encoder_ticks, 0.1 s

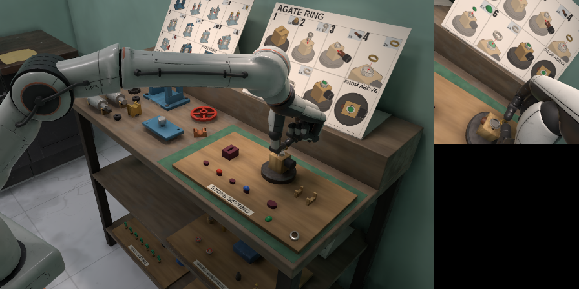R joints 47 36 59 5 63 -56, 635 -497 102, -1 1 -100, 96 -28 -1, 0, tips 25 50 154, 27 79 157, 9 63 92, -14 59 82, -31 59 74. Torso joints 355. Camera -127 -764 641, 70 44 -55, 53 -85 0
2585,2462,2724,2108,2769,1411,0,25,50,154,27,79,157,9,63,92,-14,59,82,-31,59,74,355

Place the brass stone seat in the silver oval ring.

2581,2456,2737,2111,2758,1415,0,25,55,153,27,76,155,9,62,92,-15,60,82,-30,58,75,355
